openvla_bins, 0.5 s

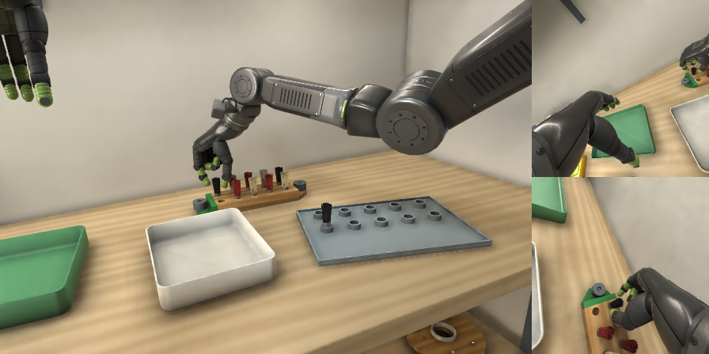R -109 9 794, 7 94 33, -90 -8 43, 15, tips 15 26 124, 15 69 125, 6 43 73, -10 40 66, -21 39 60. L -276 -103 451, 7 94 33, 56 24 -79, 96, tips 15 12 123, 21 -106 124, 4 -106 125, -13 -107 122, -28 -104 102. Camera 322, -7 -94 -33

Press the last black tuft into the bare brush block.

127 109 121 128 128 128 40 128 128 128 128 128 128 128 128 128 128 128 128 128 128 128 128 128 128 128 128 128 255 128 128 128 128 128 128 128 128 128 128 128 128 128 128 128
